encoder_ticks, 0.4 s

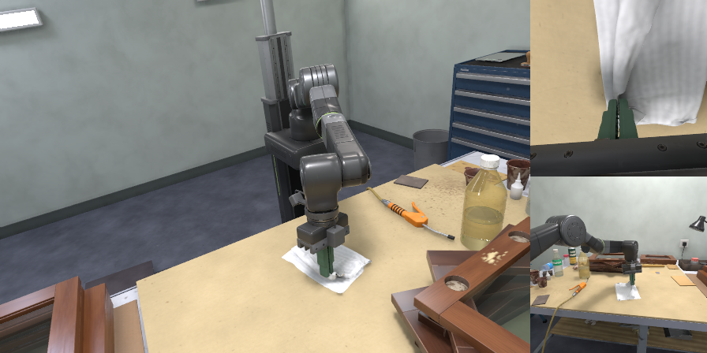R joints 23 82 17 -2 75 143, 761 -382 828, 9 -7 -99, -24 97 -9, 2. Torso joints 460. Camera 1288 -685 1356, -85 32 -42, 41 90 -15
2314,2977,2238,2028,2904,3675,2,460

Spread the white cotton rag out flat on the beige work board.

2318,2991,2211,2040,2922,3682,26,460
